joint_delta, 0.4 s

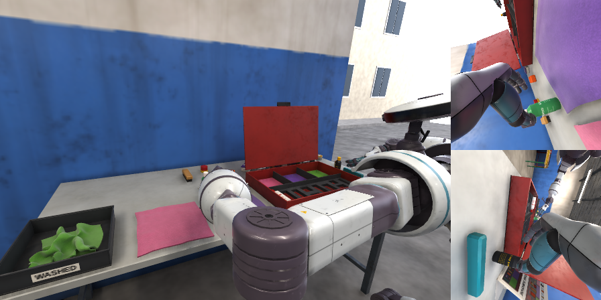R joints 112 96 -83 113 157 -48 -153, 636 -407 925, 81 38 -45, -42 91 2, 53, tips 21 21 153, 30 95 155, 6 95 154. L joints 109 104 -83 121 137 -14 -126, 662 517 932, 89 18 -41, -20 98 -1, 72, tips 22 -12 153, 30 -104 155, 6 -104 154. Torso joints 281. Base. Camera -202 868 1361, 87 -40 -28, -41 -91 2

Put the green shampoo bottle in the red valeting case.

R497499491487517501461499t500500500i500501500m500500500 L500500500500500500500501t500500500i500500500m500501500 B500500500
